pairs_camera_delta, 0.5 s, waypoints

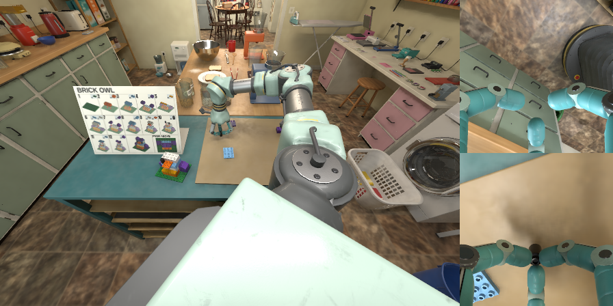R -45 -102 786, 0 64 77, 75 -51 42, 10, tips 0 -14 132, 11 6 133, -11 6 132. L -523 389 119, 0 64 77, 41 -70 59, 27, tips 0 22 133, 18 -11 133, -18 -10 133. Base. Head -54 50. Camera 1435, 0 -64 -77

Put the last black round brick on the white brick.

R: position x=+0 y=-1 z=-1 rotation rx=+0.0 ry=+0.1 rz=+0.0 grip=-10 thumb thumb_x=+0 thumb_y=+1 thumb_z=-1 index index_x=-6 index_y=-2 index_z=-4 middle middle_x=+5 middle_y=-2 middle_z=-3 | L: grip=-1 thumb thumb_x=+0 thumb_y=+0 thumb_z=+0 index index_x=+0 index_y=+1 index_z=+0 middle middle_x=+0 middle_y=+0 middle_z=+0 | base forward=+0 left=+0 turn_left=+0.0
